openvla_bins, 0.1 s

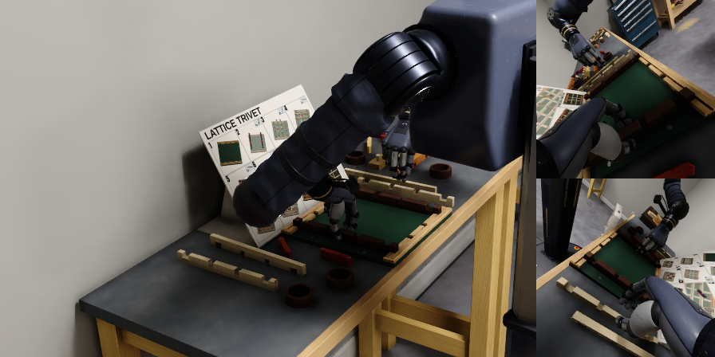R 351 -13 2020, 6 92 39, -59 35 -73, 19, tips 15 30 125, 23 64 126, 7 64 125, -10 40 66, -22 39 60. L 173 123 1803, 9 92 39, -59 36 -72, 24, tips 14 -27 124, 24 -67 125, 6 -67 125, -10 -42 58, -22 -41 53. Base. Camera 866, -6 -92 -39

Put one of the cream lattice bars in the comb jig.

128 128 128 128 128 128 52 128 128 128 128 128 128 128 128 128 128 128 128 128 128 128 128 128 128 128 128 128 68 129 129 128 128 128 128 128 128 128 128 128 128 128 128 129 128 128 128
